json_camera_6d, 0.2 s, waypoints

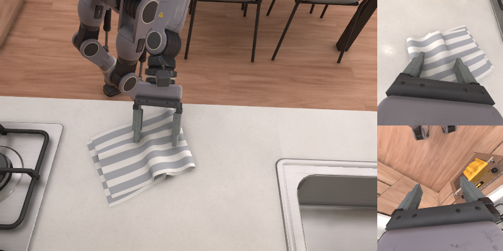R -557 -550 742, -3 52 85, 69 63 -36, 94. L -73 29 648, -9 99 13, -100 -9 3, 75. Camera 972, 3 -52 -85
{"right": {"position": [-0.557, -0.550, 0.742], "rotation": [0.725, -0.576, 0.379, 0.688, 0.630, -0.359], "gripper": 0.094}, "left": {"position": [-0.073, 0.029, 0.648], "rotation": [-0.040, 0.124, -0.991, -0.995, -0.093, 0.028], "gripper": 0.075}}

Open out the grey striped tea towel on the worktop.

{"right": {"position": [-0.557, -0.549, 0.742], "rotation": [0.725, -0.576, 0.378, 0.688, 0.631, -0.358], "gripper": 0.094}, "left": {"position": [-0.086, 0.033, 0.655], "rotation": [-0.130, 0.127, -0.983, -0.972, -0.210, 0.102], "gripper": 0.075}}
